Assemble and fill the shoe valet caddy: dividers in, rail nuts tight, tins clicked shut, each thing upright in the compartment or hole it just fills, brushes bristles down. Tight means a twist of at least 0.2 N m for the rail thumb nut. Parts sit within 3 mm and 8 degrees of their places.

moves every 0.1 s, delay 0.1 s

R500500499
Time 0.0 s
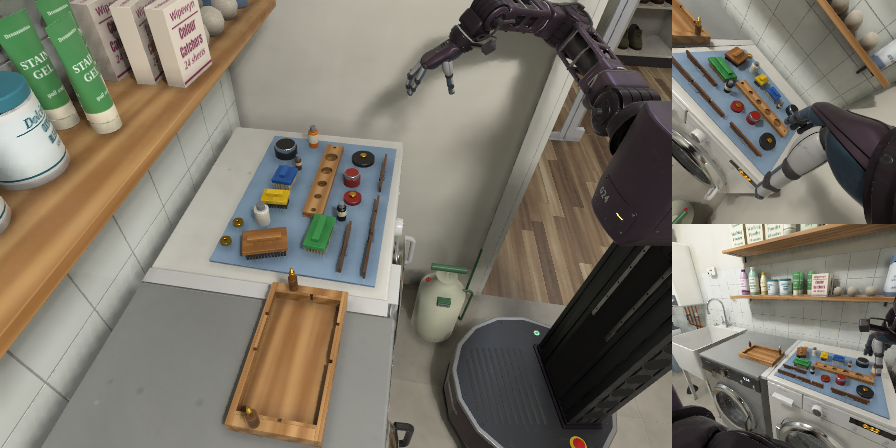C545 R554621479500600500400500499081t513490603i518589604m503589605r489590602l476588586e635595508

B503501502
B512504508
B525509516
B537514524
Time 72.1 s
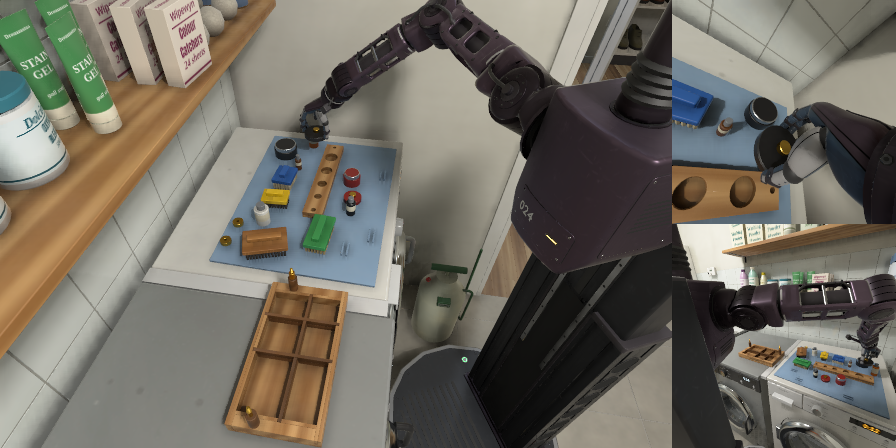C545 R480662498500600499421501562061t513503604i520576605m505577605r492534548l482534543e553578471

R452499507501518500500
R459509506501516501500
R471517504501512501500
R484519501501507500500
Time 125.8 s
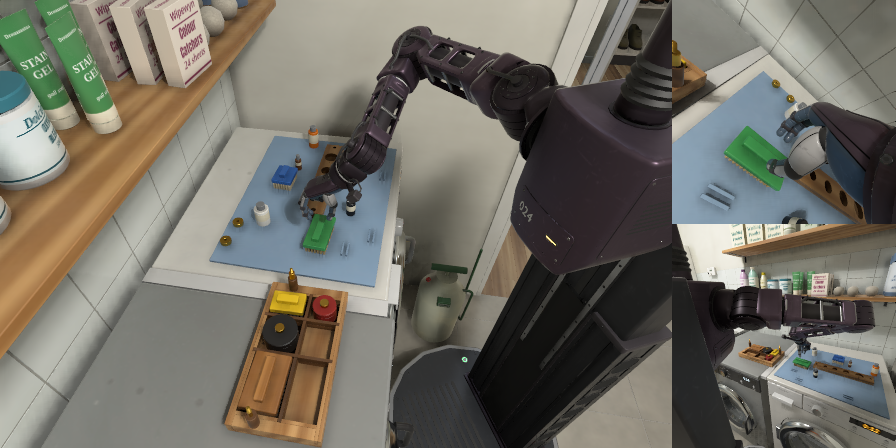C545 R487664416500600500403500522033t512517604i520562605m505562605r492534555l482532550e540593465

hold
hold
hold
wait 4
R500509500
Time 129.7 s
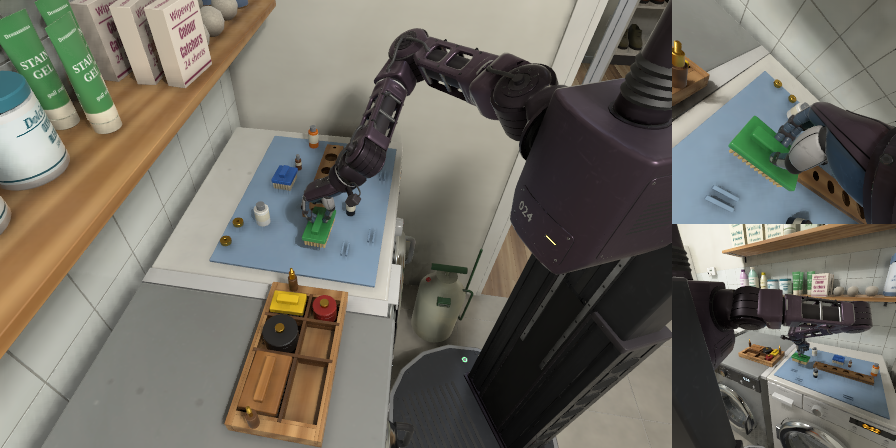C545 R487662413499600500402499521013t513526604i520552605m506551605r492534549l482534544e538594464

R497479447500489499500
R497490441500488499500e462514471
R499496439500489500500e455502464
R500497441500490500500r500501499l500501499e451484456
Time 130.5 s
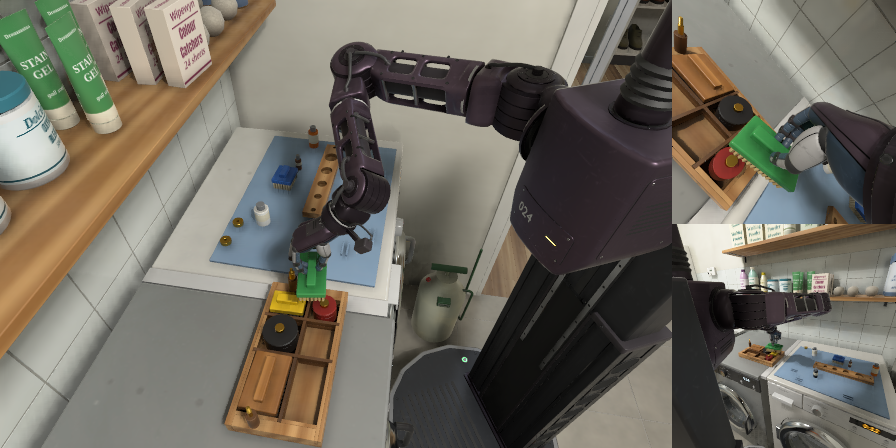C545 R485653370500600500400500496013t513526604i519552605m505551605r491535547l482535542e507589436

R500498442500504500500
R501498441500506499500t501520492r500501500e484477426
R500497441500508500500e492473423
R501501441500509500500e501477422
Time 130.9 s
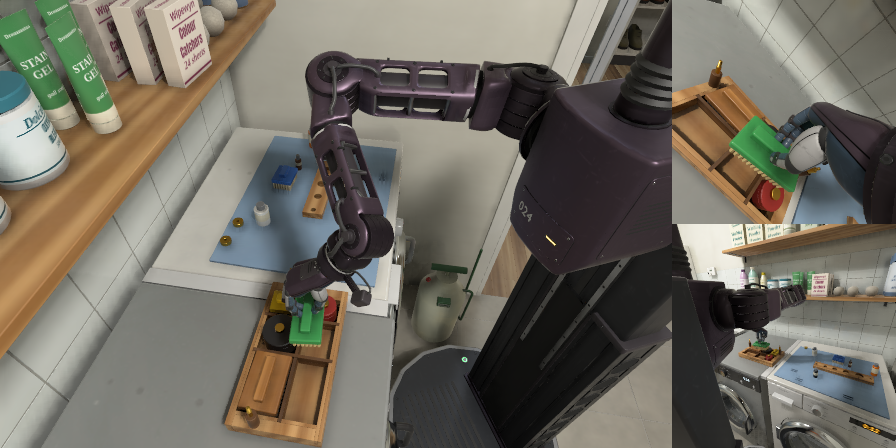C545 R484653344501600501400501502013t513526604i519552605m505551605r492536547l482535542e497581407

R502510446500508500500e508488428
R502517457500506500500e509503446
R501520475500504500500e506514469
R501520490e503516485
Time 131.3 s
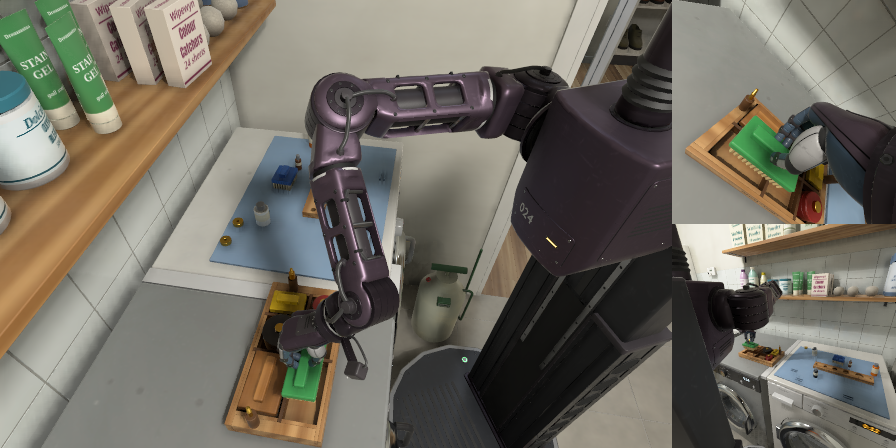C545 R484656325501600501401501512013t512526604i519552605m505551605r492536547l482535542e498576378

R501514498
R502506500
R502502499t500519493
hold
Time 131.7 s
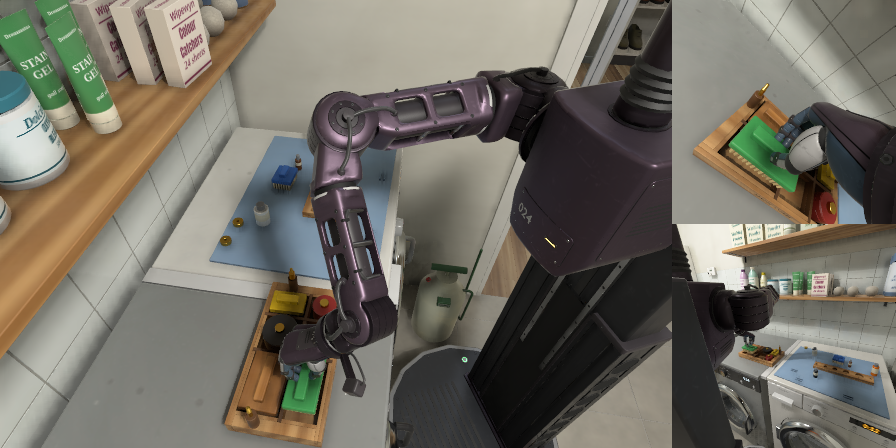C545 R484663322501600501401501514013t512526604i519552605m505551605r492536547l482535542e499581374

hold
hold
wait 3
R502499501
hold
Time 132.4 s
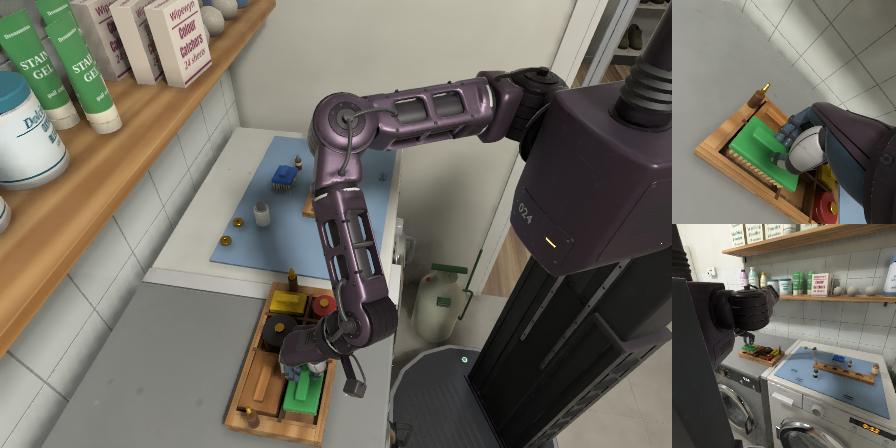C545 R484663322501600501401501514013t512526604i519552605m505551605r492536547l482535542e499581374

hold
hold
R501503500500501501500
R500508500500502502500
R500512499
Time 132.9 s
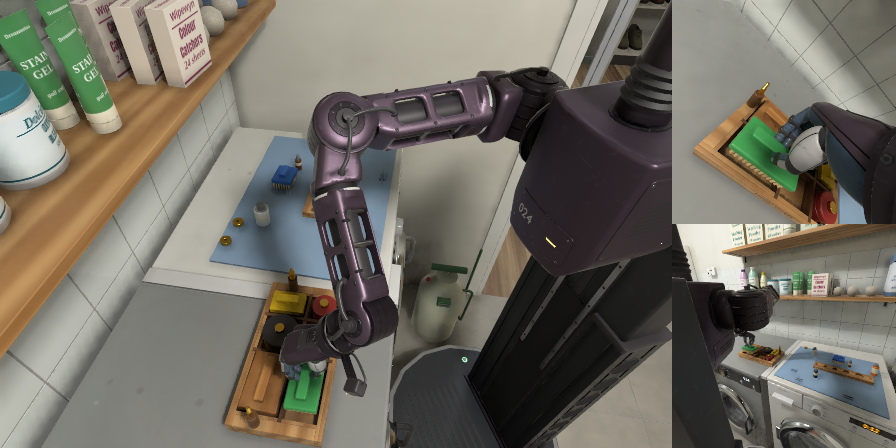C545 R484663322501600501401501514013t512526604i519552605m505551605r492536547l482535542e499581374

R500514499
R500515500
R500515500
R501512500
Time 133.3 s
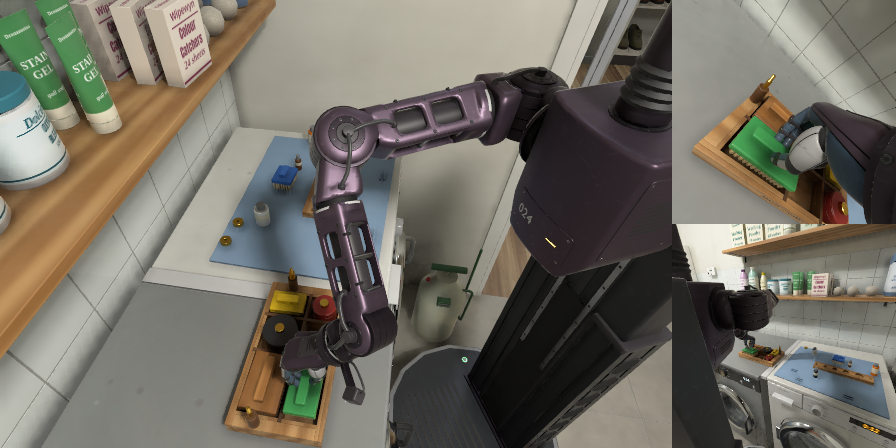C545 R484669322499600501401499516013t512526604i519552605m505551605r492536547l482535542e499586373

R501508500
hold
hold
hold
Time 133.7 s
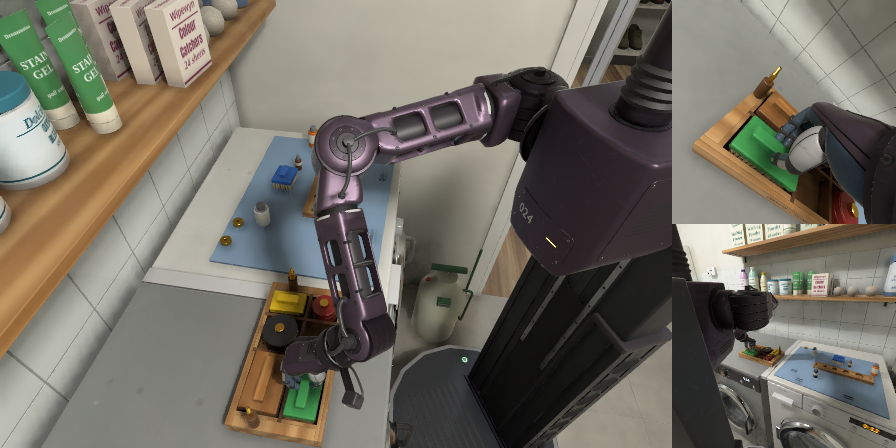C545 R484672322499600501401499516013t512526604i519551605m505551605r492536547l482535542e500589372

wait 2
Rt500510498i500496499m500494498
Rt499500500i500499500m500499500
R501500500t500498500i500502500m500502500
R501497500t500497500i500504500m500504500
R501484499t501492500i500510500m500510500r500500501l500499501e499487501
R500469501i500508500r500500503l501497503e497476506
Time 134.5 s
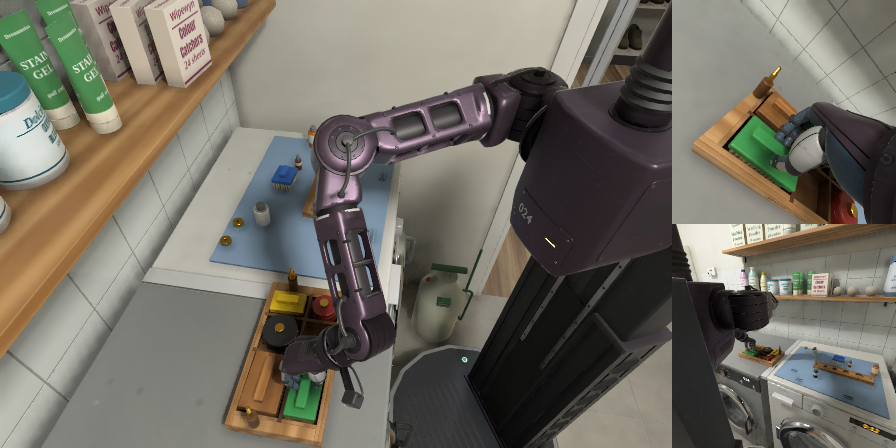C545 R484672322499600501401499515020t511523605i520555605m505554605r492536547l482535542e500589373

R500459511t501495500r500499503l500499503
R500458524500501500500t501499500r500498505l500500504e494465529
R498468539r500499503l500500504e495468537
R495481549500501500500r500500503e498468539
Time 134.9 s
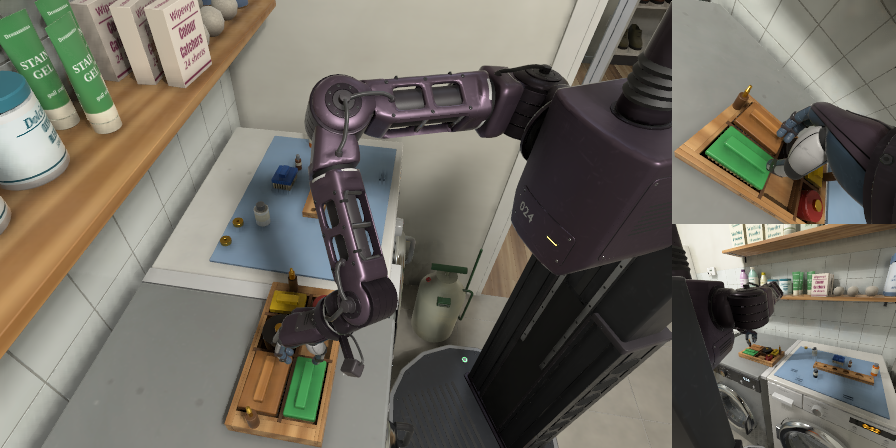C545 R483658327499600500401499516033t512517605i520561605m505562605r492535551l482534546e498577379

R494493554r500500502l501499502e499478542
R493499554501501500500l500500501e500486545
R493503555r500500501l500500501e501498552
R493503554500502500500r500500501e505502553
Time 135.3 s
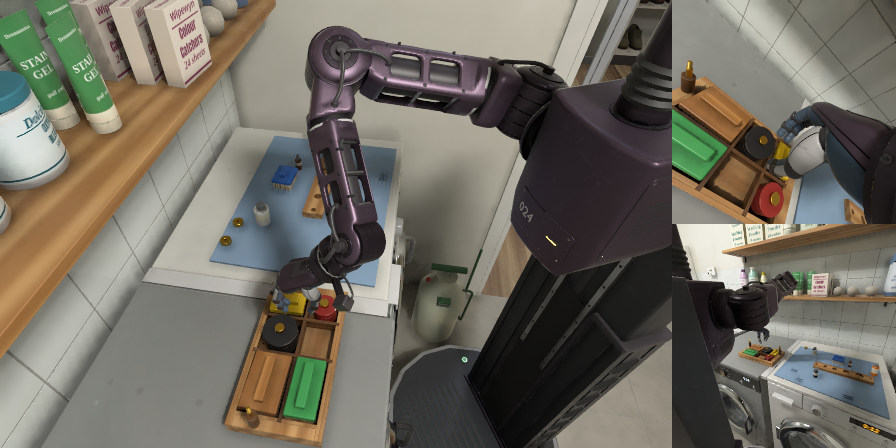C545 R480653351499600500401499517033t513517605i520561605m505562605r492534554l482533549e497568397

R492504556e509501555
R492504556r500499501e513506557
R492504555501501500500e519517565
R493505555e526526566
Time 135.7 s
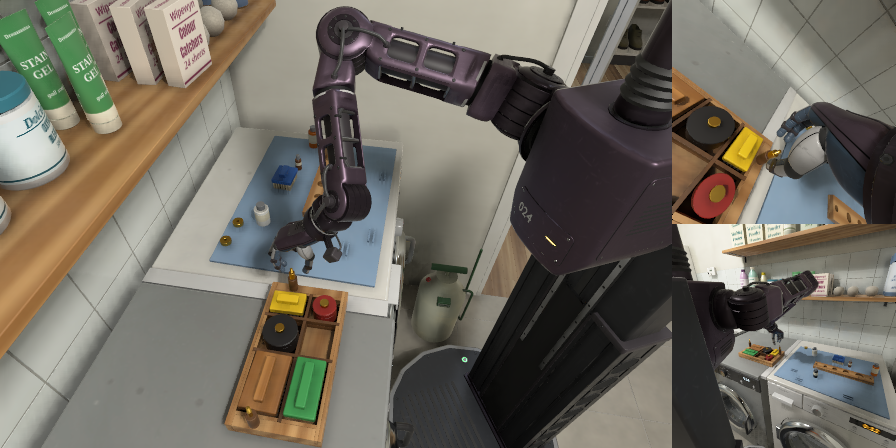C545 R477655374499600500402499518033t513517605i520562605m505562605r492534555l482533550e501569420

R494506555e533526564
R493505555500501500500e538526557
R491505554e540525549
R489505553500502500500
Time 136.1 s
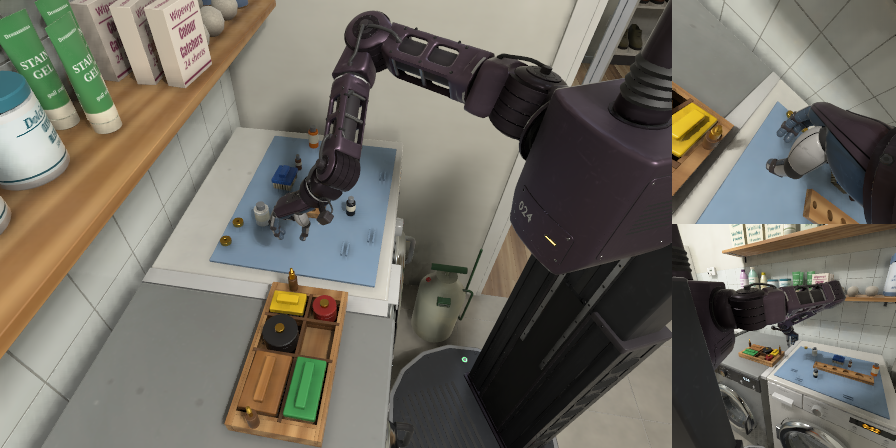C545 R473657397500600500402500520033t513517605i520562605m505562605r492534555l482533550e514579446

R490504554
R491503554
R492503555
R493504555500501500500
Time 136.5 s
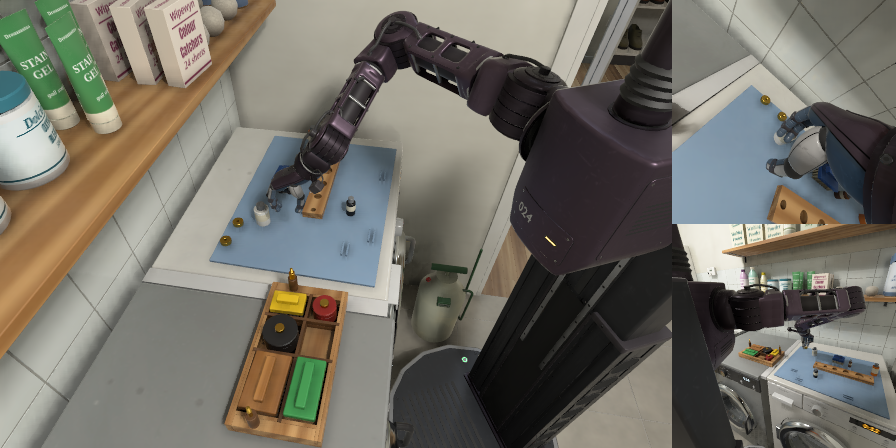C545 R470659417500600500402500521033t513517605i520562605m505562605r492534555l482533550e529584460

R493503556501502500500
R493503555
R492503556500501501500
R491503556500501501500
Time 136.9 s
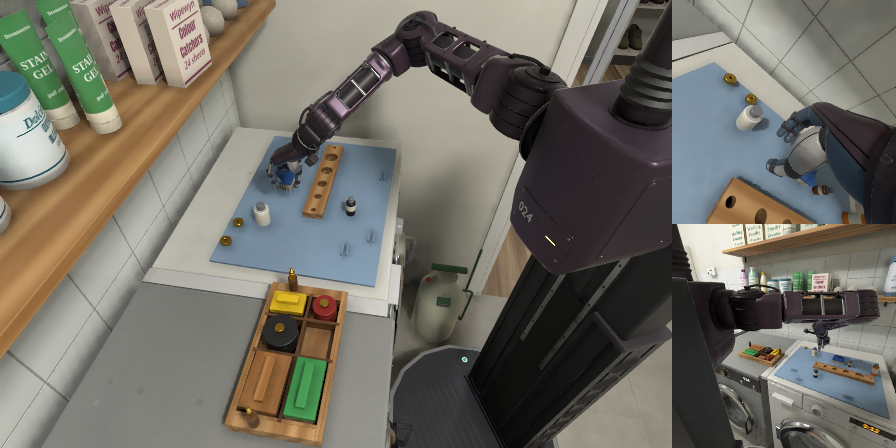C545 R466661444500600500403500522033t513517605i520562605m505562605r492534555l482533550e541586466

R491502553
R491502546501501500500
R493505534
R495507521
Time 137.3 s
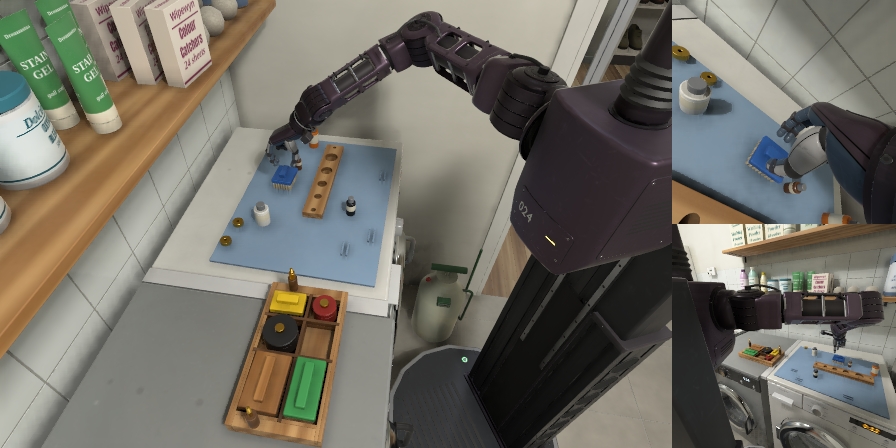C545 R463662465500600500403500524033t513517605i520562605m505562605r492534555l482533550e544587468

R498507510
R500505503500501500500
R501502499
hold
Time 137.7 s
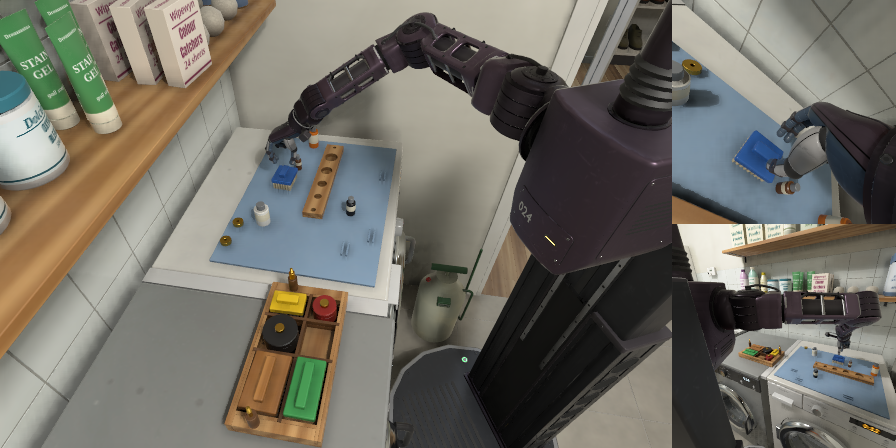C545 R462665469500600500403500524033t513517605i520562605m505562605r492534555l482533550e542587467

hold
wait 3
R500500498
hold
hold
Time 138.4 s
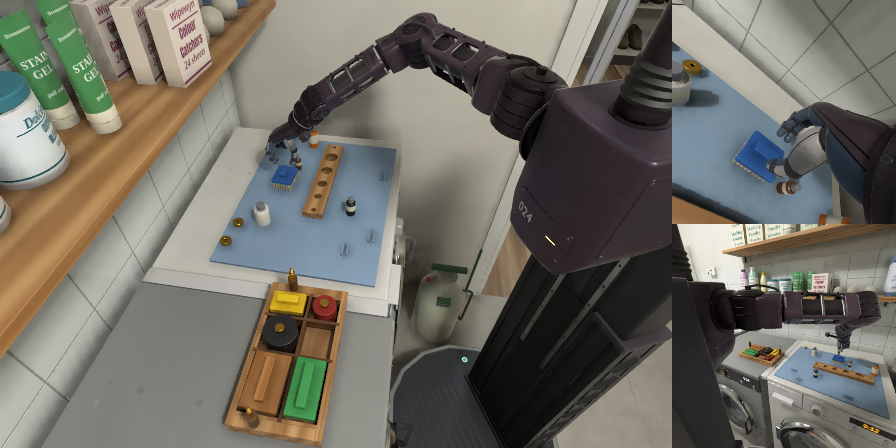C545 R462665469500600500403500525033t513517605i520562605m505562605r492534555l482533550e541587467

hold
R500508498
R499517498500499501500
R499518499
R500514500
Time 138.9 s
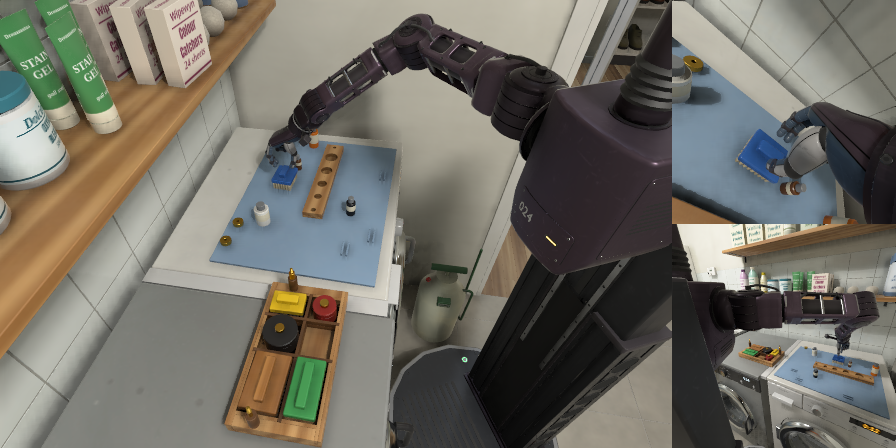C545 R461669469499600500403499524033t513517605i520562605m505562605r492534555l482533550e539587466

R501509500
R501504499
R501501499
hold
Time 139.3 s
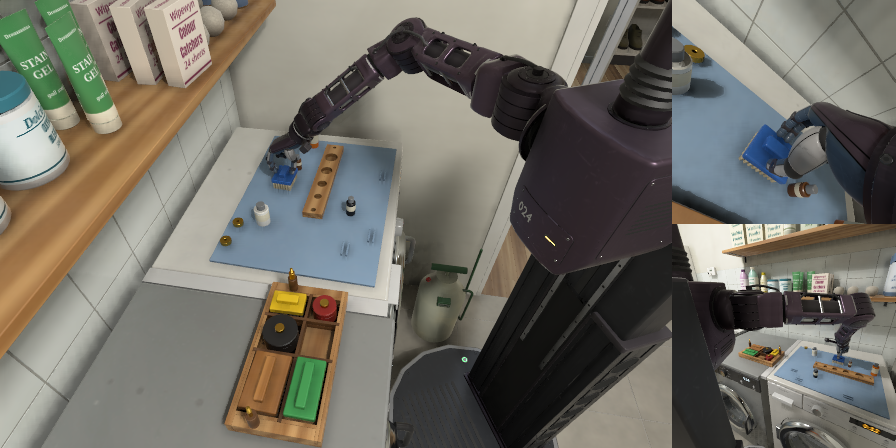C545 R461673469499600500403499524033t513517605i520562605m505562605r492534555l482533550e537589464

hold
Rt500505500i500496500m500495500
hold
Rt500505500i500496500m500495500
Rt500505500i500496500m500495500
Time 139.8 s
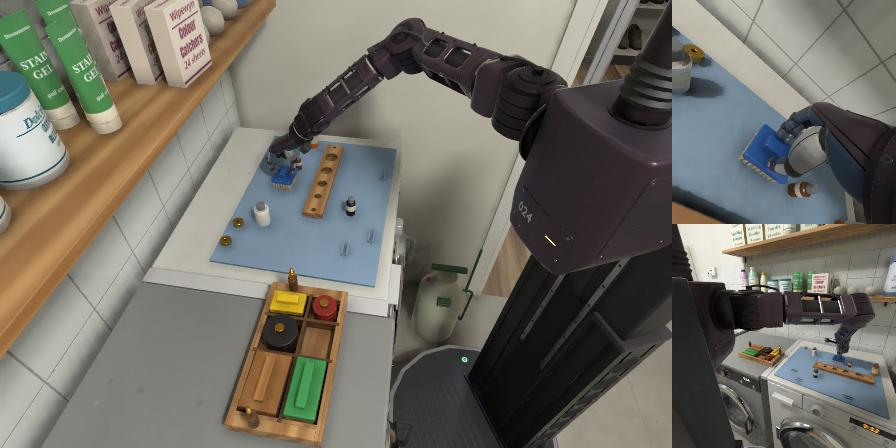C545 R461673469499600500403499524026t513520605i520559605m505558605r492534555l482533550e537589464

Rt500504500i500496500m500495500
Rt500504500i500496500m500495500
Rt500505500i500496500m500495500
Rt500500499i500496500m500500499
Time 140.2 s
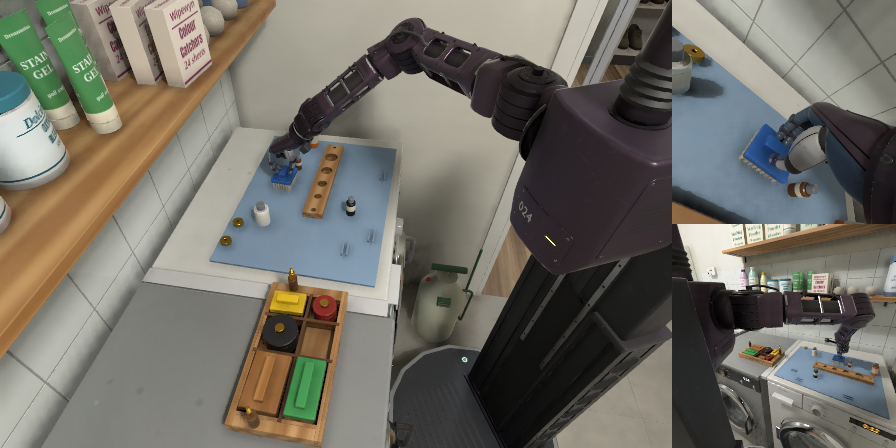C545 R461673469499600500403499524017t513524605i520555605m505554606r492534555l482533550e537589464

Rt500502499i500499500m500498499
Rt501511497i500497499m500495498r500500499l501500499
Rt502519494i499494498m500491497r500500497l501500498
Rt502523492i499491497m500489496
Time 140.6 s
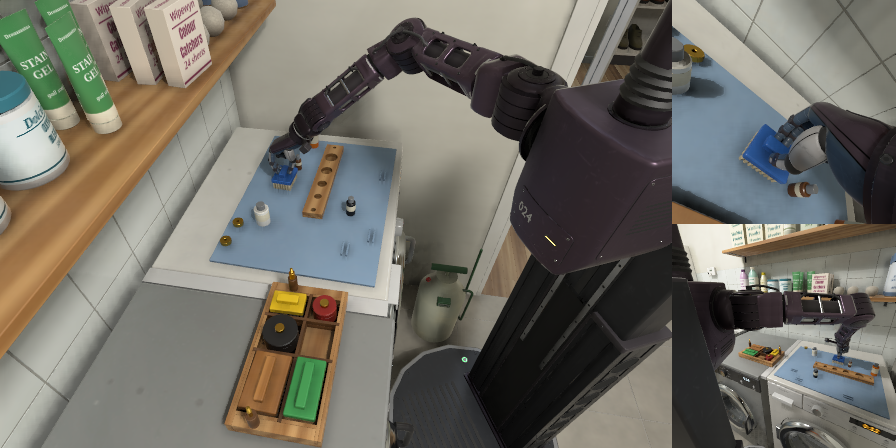C545 R461673469499600500403499524014t513526604i520553605m505552605r492534555l482533549e537589464

Rt502521492m499489495l500500498
Ri498490496m499489495r500500498l500500498
Rr500500498
Rr500500498l501500498
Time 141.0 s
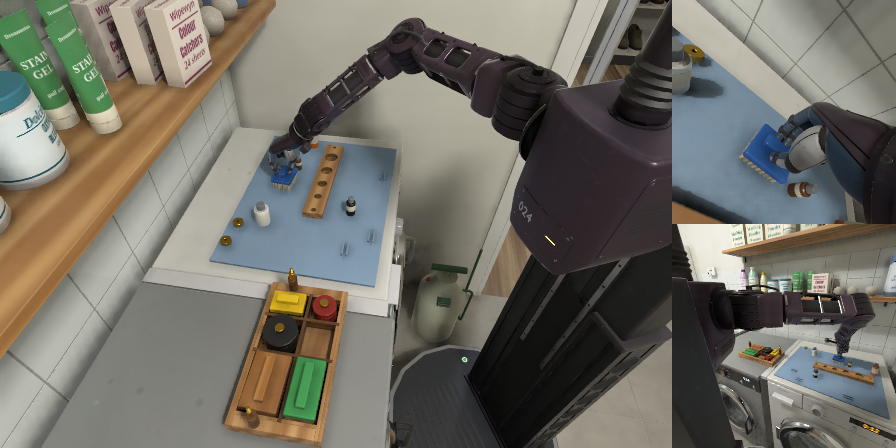C545 R461673469499600500403499524013t513527604i520552605m505552605r492534552l482533547e537589464

hold
R502493496r500500498l500500498
R504482492500498500500
R510478481500494500500
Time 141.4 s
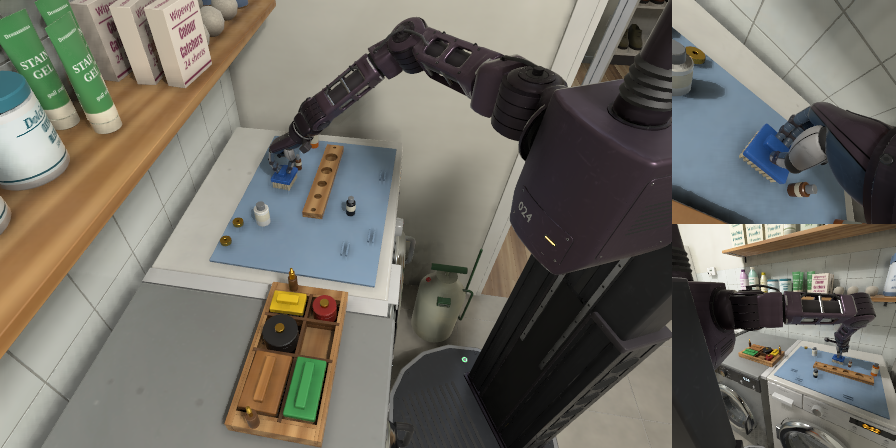C545 R461671468499600500403499524013t513527604i519553605m505552605r492533550l482533545e537588465

R517483465500488500500t501520492r500501498l500501499
R521490452500485500500
R522493447500484500500
R522494446500484499500
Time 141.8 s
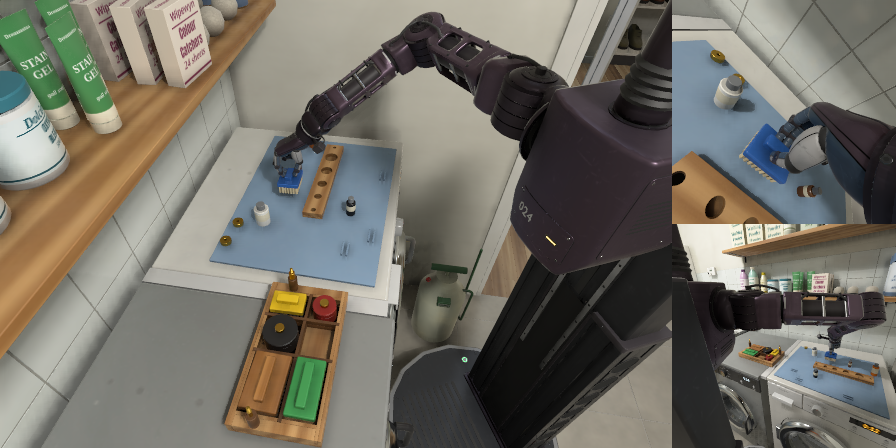C545 R468665454499600500400499507013t513527604i519552605m505552605r492534548l482534543e545587468

R523494446499485499500
R522493447499487500500r499501499l500501499
R521493444499488500500
R519493443499490499500
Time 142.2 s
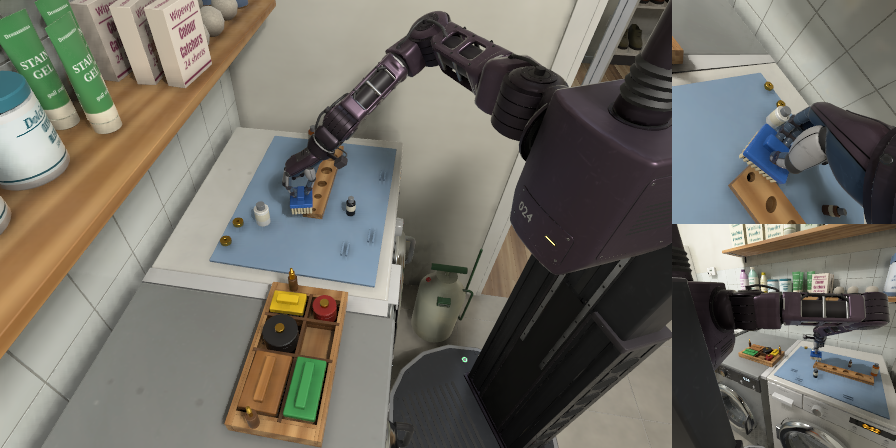C545 R476662432499600500401499487013t513527604i519552605m505552605r492535547l482535543e548587469

R517493444500492499500
R515493444500494500500
R513493445499496500500
R511493445
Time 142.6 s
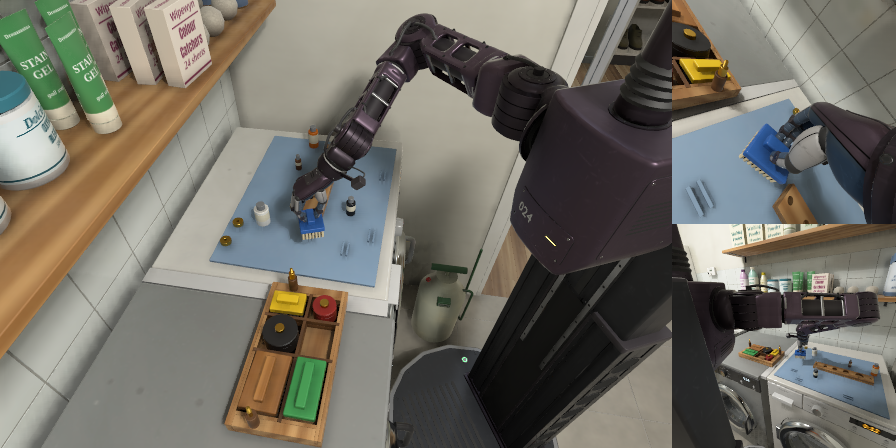C545 R483660410499600500403499477013t513527604i519552605m505552605r491535547l482535542e541587467

R509493446500501500500e459501474
R507494446500504500500e454500466
R504493445500507500500
R502494444500510499500
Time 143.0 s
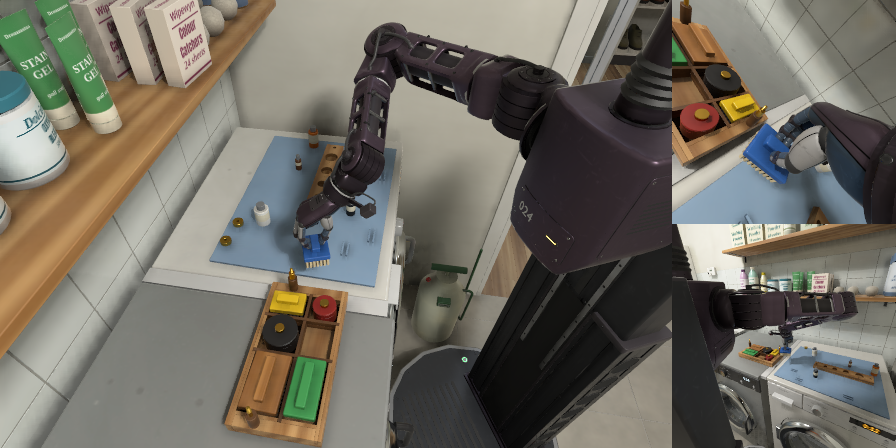C545 R486657387499600499402499480013t513527604i519552605m505552605r491535547l482535542e524588456

R502494444499513499500e455503442
R502494444499514500500e456487430
R503492444500514500500
R502497447501513501500e471464413
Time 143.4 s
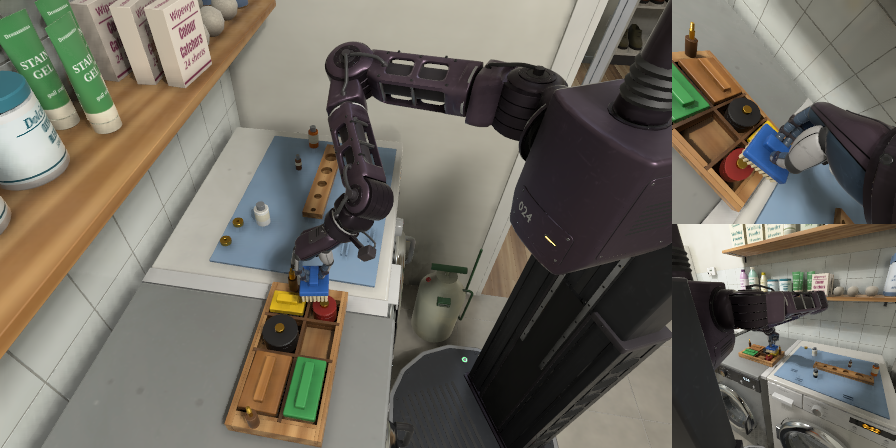C545 R487655364499600498400499498013t513527604i519552605m505552605r491535547l482535542e505587432

R503510451501512500500e482475419
R503519464500509500500t500520493r500501500e493493436
R505522480499505500500e498503460
R503517494e500503479
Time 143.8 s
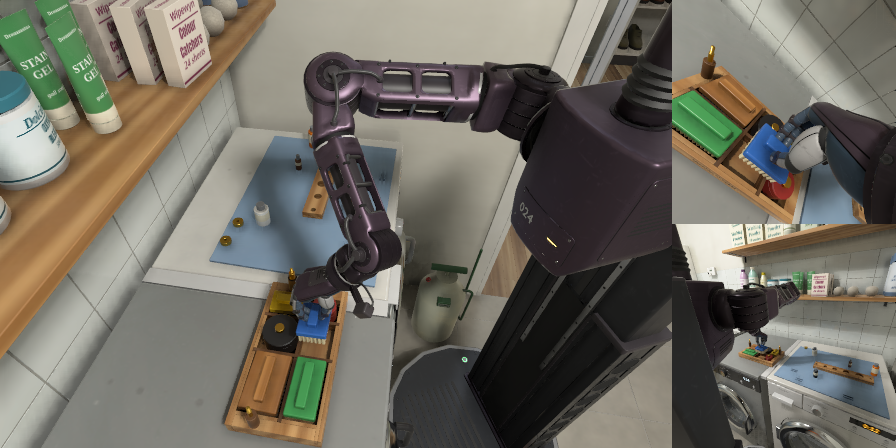C545 R487660347499600499401499513013t513527604i519552605m505552605r491535547l482535542e496578400

R503510499e500499489
R503506500500500500500e500498494
Re500498498
hold
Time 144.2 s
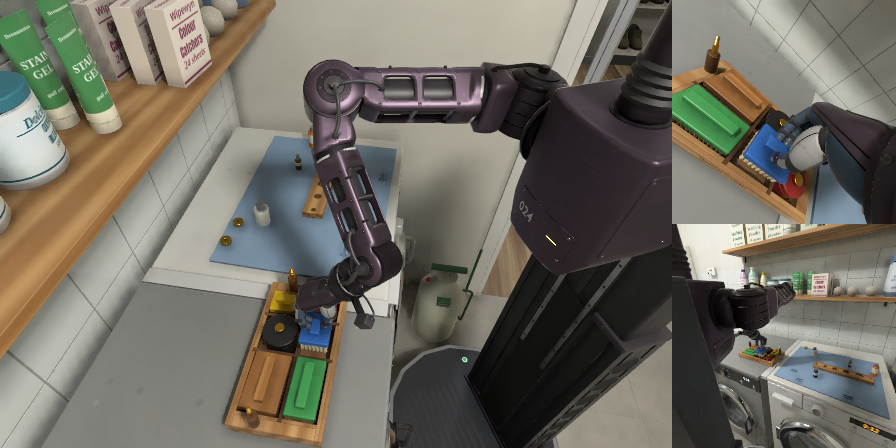C545 R488664346499600499401499514013t512527604i519552605m505552605r491536547l482535542e496578394

hold
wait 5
R502500500
hold
hold
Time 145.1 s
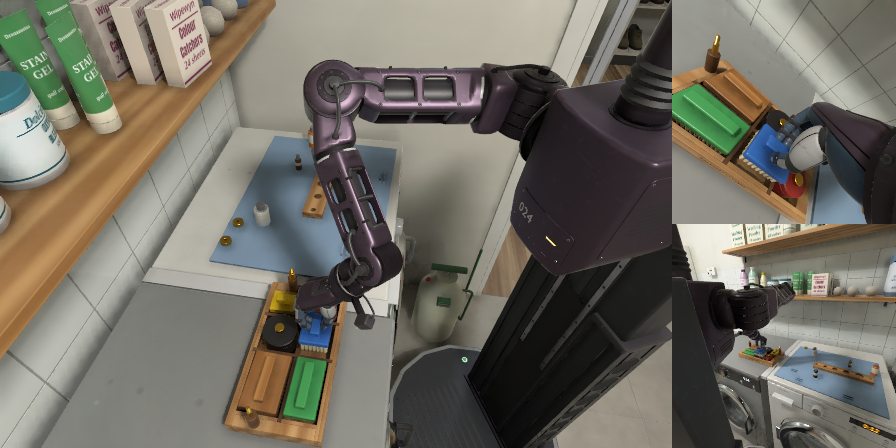C545 R488664346499600499401499514013t512527604i519552605m505552605r491536547l482535542e496578394

R501499499
R501500499
R500504498502501499500
R500510498503502498500
R499515498502502498500
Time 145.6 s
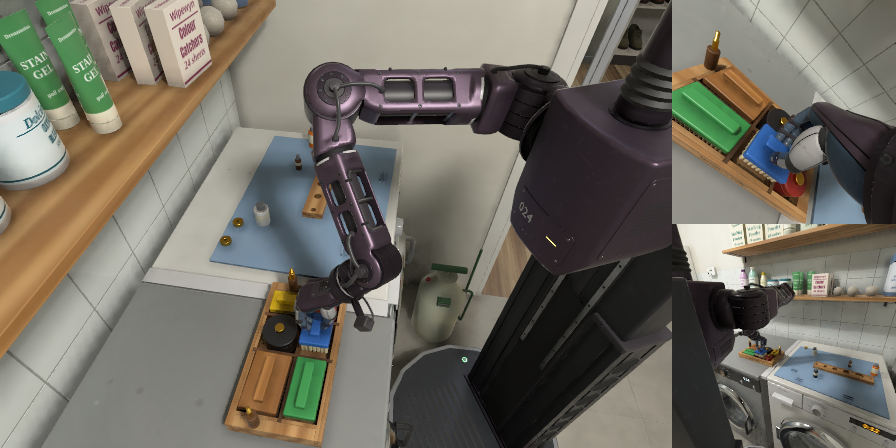C545 R488665346500600500401500515013t512527604i519552605m505552605r491536547l482535542e496579393

R500518499
R501516499
R501511499
R501505498
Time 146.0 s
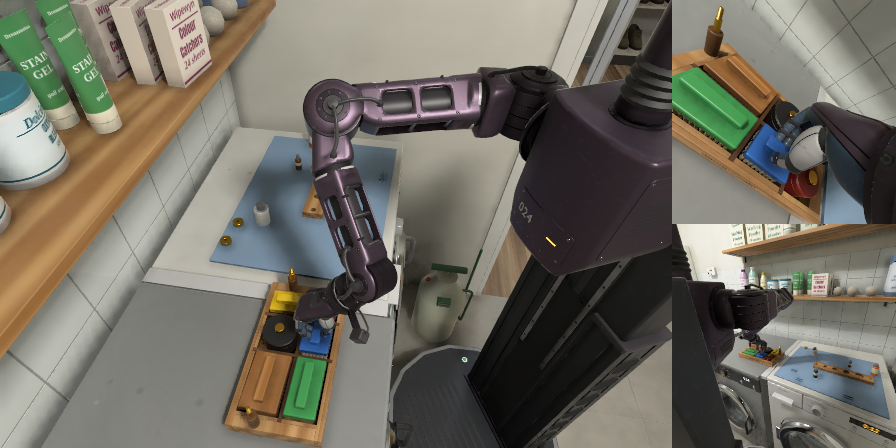C545 R488672346502600501401502516013t512527604i519552605m505552605r491536547l482535542e496584391

hold
Rt502521492
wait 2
Rt501511497i500496499m500495498
Rt500499500i500499500m500499500
R501500499t500498500i500502500m500502500
R501497499t500496500i500504500m500504500
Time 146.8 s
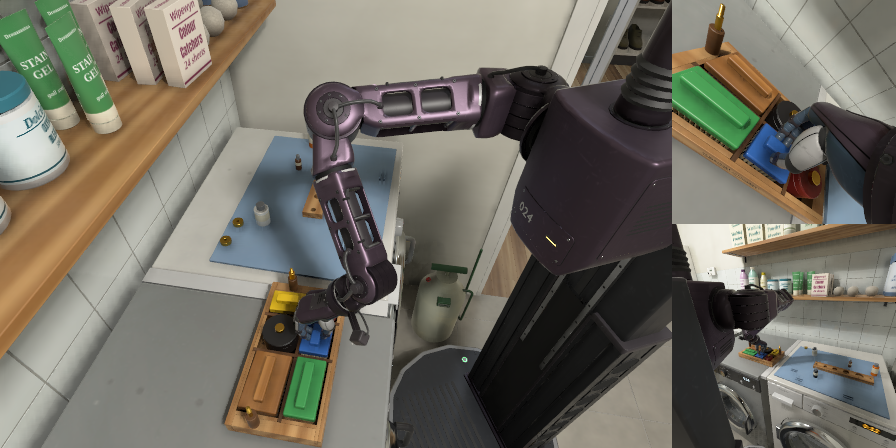C545 R488673346502600501401501516015t512525605i519553605m505552606r491536547l482535542e496585391

R502484500t500490500i500511500m500511500r500500501l500500501
R502470501t500486500i500514501m500514500r500497503l500498504e500473505
R499457506500502500500t500490500i500510501m500510500r500498505l500499503e503455503
R496452514500506500500i500504500r500499503l501498505e505451512
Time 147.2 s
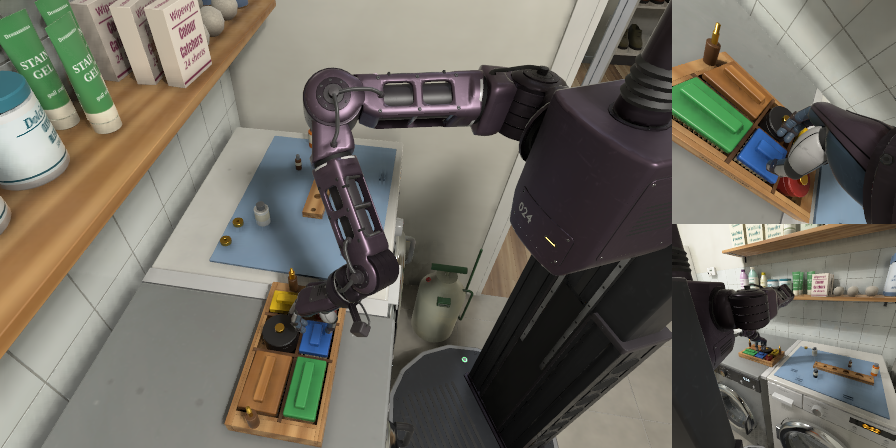C545 R488665346502600501401502516039t512514605i519565606m505565606r491534549l481534545e496581392

R490459527500511500500r500500502e506463525
R484474539501515500500t501500500r500500502l501499503e505480535
R480489548501518500500e505491538
R480500550500519500500r500500502l500500501e505499537
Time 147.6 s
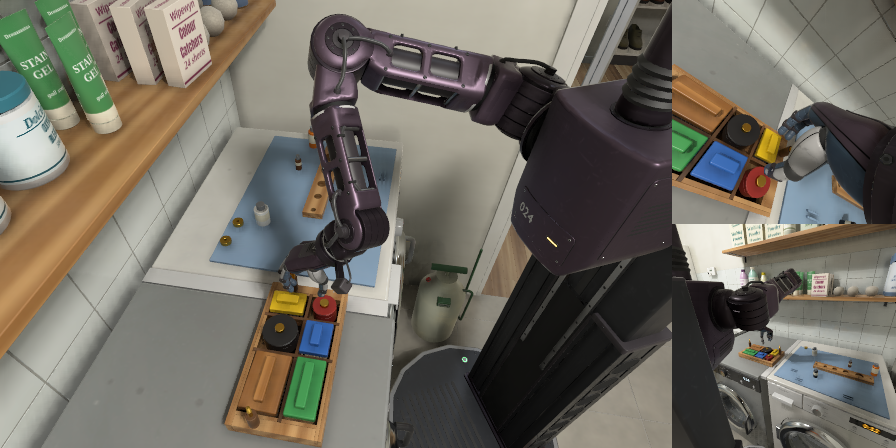C545 R482650359502600501406501533043t512511605i519567605m505567606r491534553l482533549e498565402

R482505549500519501500r500500502l500500501e505504535
R484507550501519501500e506506533
R486509551501519500500e508507533
R486510553501520500500r500500501
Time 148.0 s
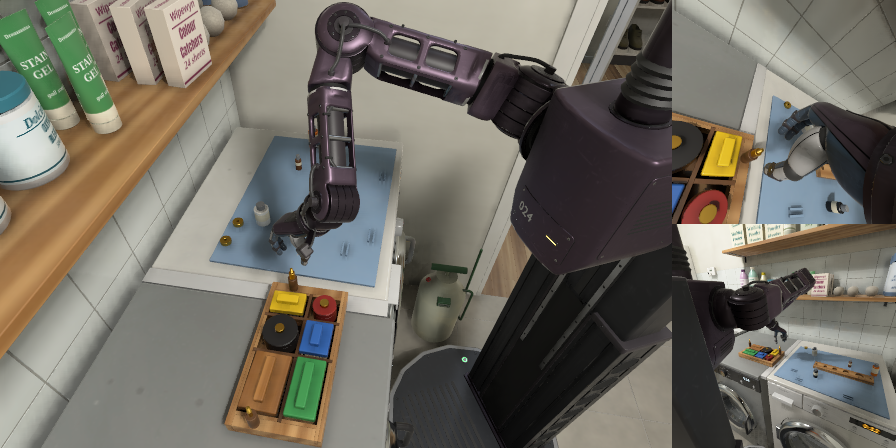C545 R475653380502600500418501557043t513512605i519567605m505567606r491534555l482532550e500566416

R489509554500520501500
R493509555500520501500
R497509555501519501500
R501510554501519500500
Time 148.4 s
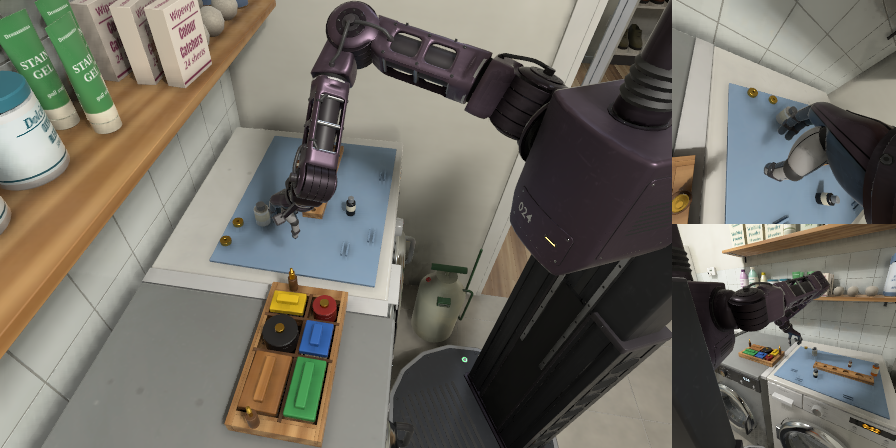C545 R471657400501600499435501576043t513512605i519567605m505567606r492533555l482533550e505570431

R503510553501520500500
R505509553501520501500e516508525
R509510553501520501500e518507525
R514510551500519500500
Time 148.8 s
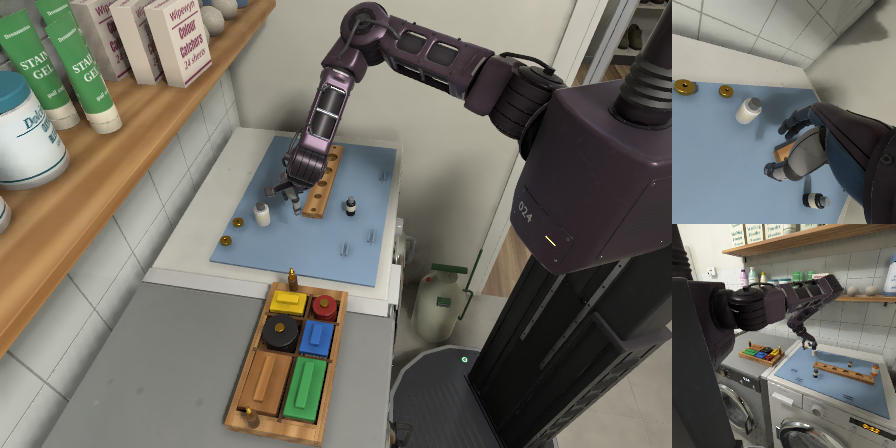C545 R472661425501600500462500592043t513512605i519567605m505567606r492533555l482533550e512574443

R519511551500519500500
R522510551501519500500e529517530
R523510551501519500500e533522531
R523509550501519501500
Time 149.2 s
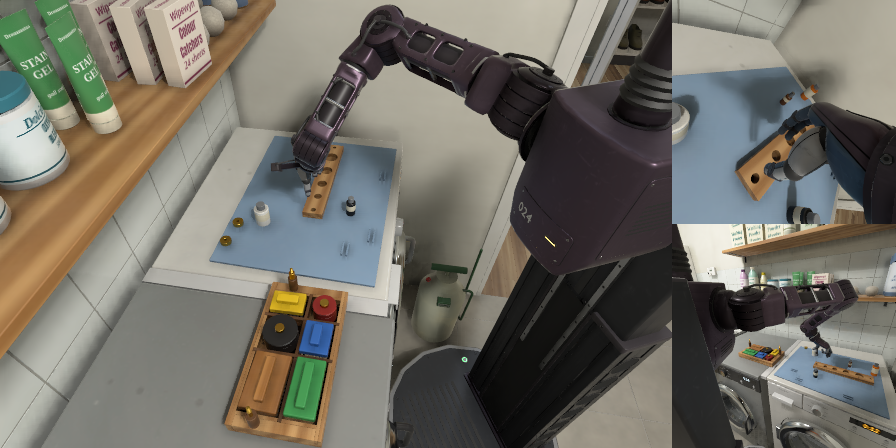C545 R479666446501600500488501599043t513512605i519567605m505567606r492533555l482533550e522579454

R521508548501518501500
R518507545501517500500
R513508533501513500500
R508509520500508500500
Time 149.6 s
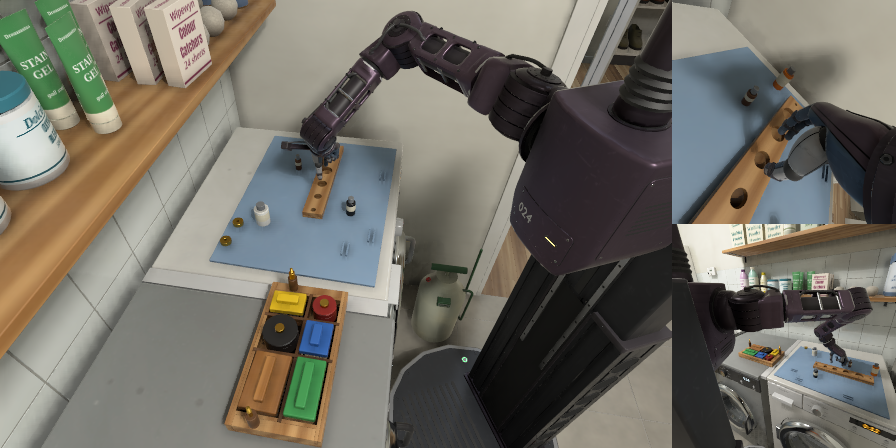C545 R487669464500600500511500599043t513512605i519567605m505567606r492533555l482533550e533585463

R503507508
R501504501501501500500
R500502499
hold
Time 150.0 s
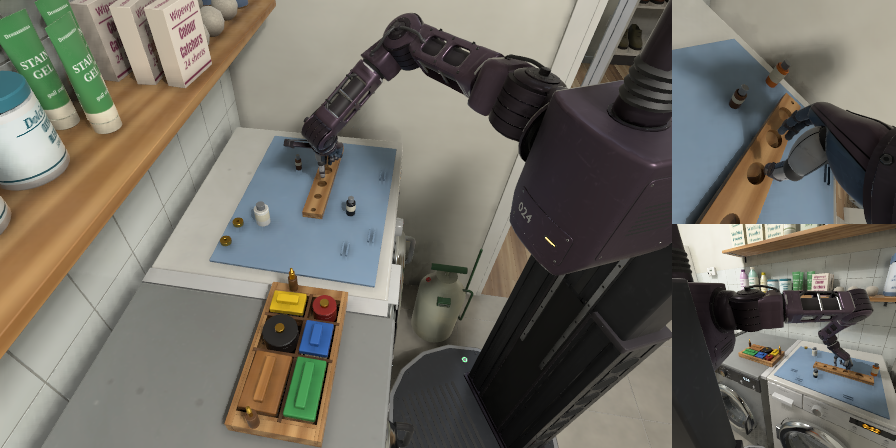C545 R489672470500600500518500598043t513512605i519567605m505567606r492533555l482533550e534586463

hold
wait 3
R500499498
hold
hold
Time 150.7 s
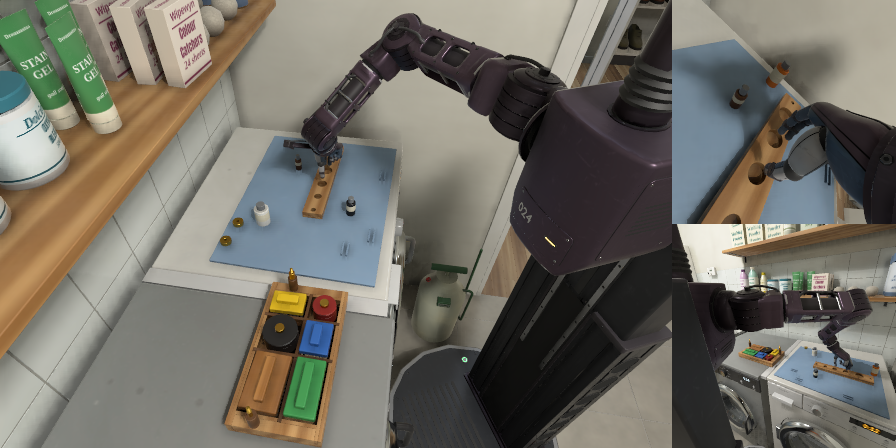C545 R488673470500600501518499598043t513512605i519567605m505567606r492533555l482533550e534586463

R500499499
hold
R500501499
R500508499
R500516498e492507494
R500517498499500500500e493509495
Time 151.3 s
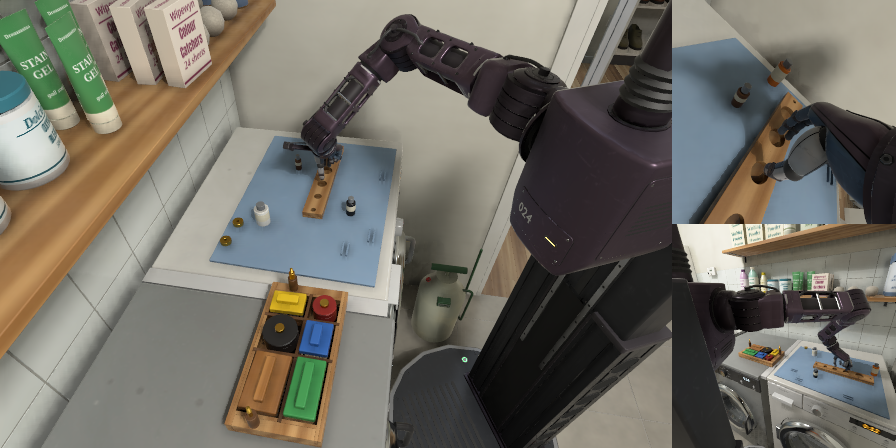C545 R488674470500600501518499598043t513512605i519567605m505567606r492533555l482533550e533586462

R500512499e496507497
R501507499e500504499
R501504499e499505499
hold
